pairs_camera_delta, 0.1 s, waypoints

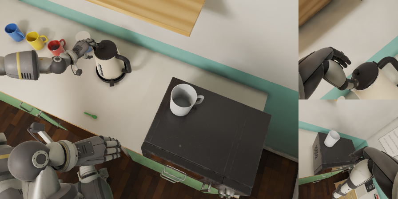R -136 133 619, 0 36 93, 93 -34 13, 81, tips 13 -10 103, 18 89 104, 3 89 105, -11 90 102, -24 88 86. L -264 -228 1103, 34 -4 94, -44 88 20, 41, tips 12 -12 105, 18 -66 105, 3 -66 105, -11 -66 102, -23 -68 92. Camera 2134, -1 -36 -93

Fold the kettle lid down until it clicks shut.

R: position x=-1 y=+1 z=+0 rotation rx=+0.0 ry=+0.1 rz=+0.0 | L: position x=-10 y=+23 z=-48 rotation rx=-0.1 ry=+0.0 rz=+0.1 grip=+26 thumb thumb_x=+0 thumb_y=+15 thumb_z=+0 index index_x=+0 index_y=-14 index_z=+0 middle middle_x=+0 middle_y=-14 middle_z=+0 ring ring_x=+0 ring_y=-16 ring_z=+0 little little_x=+1 little_y=-11 little_z=-2
